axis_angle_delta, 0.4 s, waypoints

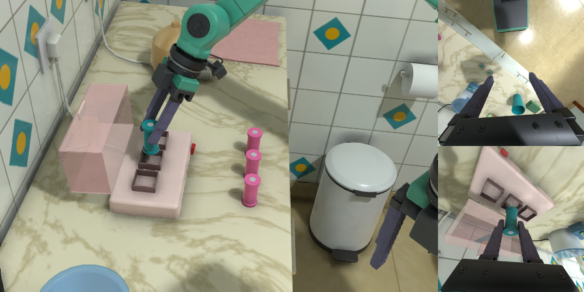R 423 -579 960, 45 -10 -89, 23 97 1, 30. L 449 -37 1126, 0 0 -100, 0 100 0, 80. Camera 846 56 1602, -52 -54 -66, -76 64 6

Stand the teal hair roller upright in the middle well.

right position: 0.0 -0.1 -0.8; rotation: -0.24 0.97 0.09 0.9; gripper: 2.5
left position: 0.0 0.0 0.0
